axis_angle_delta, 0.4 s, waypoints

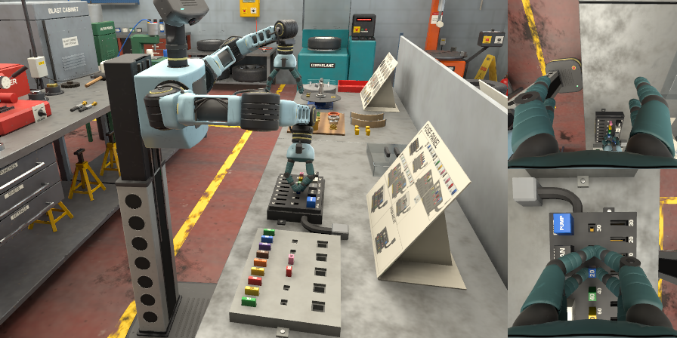R 433 -148 929, -5 -42 -91, -99 11 0, 0, tips 19 -2 129, 19 6 132, -19 10 130, -19 -11 130. L 381 310 1129, 0 0 -100, 99 -11 0, 112, tips 19 66 131, 19 -66 131, -19 -66 131, -19 66 131. Base. Camera 396 -1248 1473, -8 91 -40, 100 8 -1

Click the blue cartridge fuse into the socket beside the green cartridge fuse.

right position: 0.0 -0.1 0.1; rotation: -0.52 0.71 0.47 0.1; thumb: 0.0 2.5 -1.8; index: 0.0 -4.1 -3.6; middle: 0.0 -3.9 -3.0; ring: 0.0 3.9 -3.0
left position: 0.1 0.0 0.0; rotation: 0.86 0.50 -0.09 0.1
base: 0.0 0.0 0.0
